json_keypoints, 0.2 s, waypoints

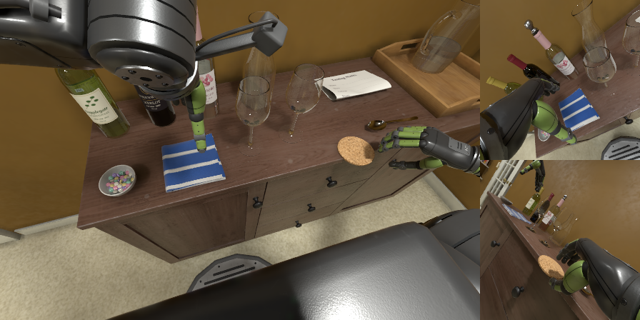R 271 -467 43, 47 41 -78, 59 51 62, 42, tips 15 18 124, 21 75 126, 4 75 125, -12 75 122, -28 78 110. L 360 -17 210, 0 0 -100, -100 0 0, 96, tips 15 12 123, 21 -106 124, 4 -106 125, -13 -107 122, -28 -104 102. Camera 88 -22 473, 53 -15 -83, -28 -96 0
{"right": {"points": [214.7, -516.7, 136.6, 252.5, -483.0, 23.5, 288.9, -451.3, 61.9], "thumb": [15.0, 18.2, 124.3], "index": [21.1, 74.9, 125.5], "middle": [4.2, 74.9, 125.4], "ring": [-12.4, 75.5, 121.7], "little": [-27.8, 78.2, 109.7]}, "left": {"points": [359.7, -17.5, 330.2, 301.7, -17.5, 210.2, 417.7, -17.3, 210.1], "thumb": [15.0, 12.0, 123.1], "index": [21.1, -105.6, 124.2], "middle": [4.0, -106.2, 125.3], "ring": [-12.6, -106.9, 121.5], "little": [-28.2, -104.4, 102.2]}}

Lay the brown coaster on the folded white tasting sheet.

{"right": {"points": [214.2, -518.7, 123.6, 254.5, -481.5, 12.4, 289.1, -449.9, 52.8], "thumb": [15.0, 18.0, 124.3], "index": [21.1, 75.9, 125.6], "middle": [4.2, 75.0, 125.4], "ring": [-12.4, 75.4, 121.7], "little": [-27.7, 78.1, 109.7]}, "left": {"points": [359.7, -17.4, 330.1, 301.7, -17.5, 210.2, 417.7, -17.3, 210.1]}}
